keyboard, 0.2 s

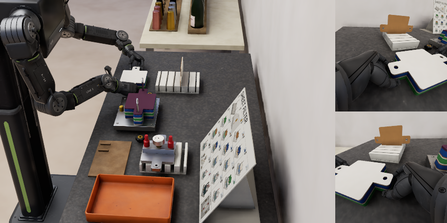R -183 1071 1785, 6 71 70, 100 0 -8, 21, tips 13 16 105, 13 60 106, 5 38 52, -8 35 47, -18 35 43. L -169 1071 1965, -6 70 -71, -100 0 8, 21, tips 13 -15 104, 13 -60 105, 5 -38 53, -8 -35 47, -18 -35 42. Base. Camera 1882, -1 56 83, 100 1 0

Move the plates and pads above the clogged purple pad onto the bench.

R> z2 thumb 0 -2 0 index 0 4 0 L> z2 thumb 0 3 0 index 0 -4 0
